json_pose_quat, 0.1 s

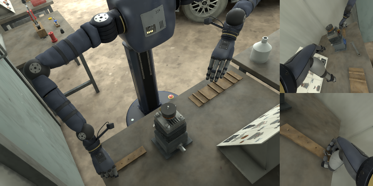R 453 -494 6, 5 0 -100, 100 2 5, 12, tips 17 28 106, 18 66 107, 7 43 74, -10 40 67, -21 39 60. L 440 75 248, 3 -19 -98, -47 87 -18, 96, tips 15 14 122, 21 -109 123, 4 -109 124, -13 -109 121, -28 -107 100. Base. Camera 896 -456 894, -63 25 -74, 52 84 -16
{"right": {"position": [0.453, -0.494, 0.006], "rotation": [0.017, 0.698, 0.715, 0.020], "gripper": 0.012, "thumb": [0.017, 0.028, 0.106], "index": [0.018, 0.066, 0.107], "middle": [0.007, 0.043, 0.074], "ring": [-0.010, 0.040, 0.067], "little": [-0.021, 0.039, 0.060]}, "left": {"position": [0.440, 0.075, 0.248], "rotation": [0.006, 0.241, -0.966, 0.095], "gripper": 0.096, "thumb": [0.015, 0.014, 0.122], "index": [0.021, -0.109, 0.123], "middle": [0.004, -0.109, 0.124], "ring": [-0.013, -0.109, 0.121], "little": [-0.028, -0.107, 0.100]}, "base": [0.000, 0.000, 0.000]}

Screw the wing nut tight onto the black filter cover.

{"right": {"position": [0.453, -0.494, 0.005], "thumb": [0.018, 0.027, 0.106], "ring": [-0.010, 0.039, 0.066], "little": [-0.021, 0.039, 0.059]}, "left": {"thumb": [0.015, 0.015, 0.122], "index": [0.021, -0.108, 0.123], "ring": [-0.013, -0.110, 0.121], "little": [-0.028, -0.107, 0.099]}}
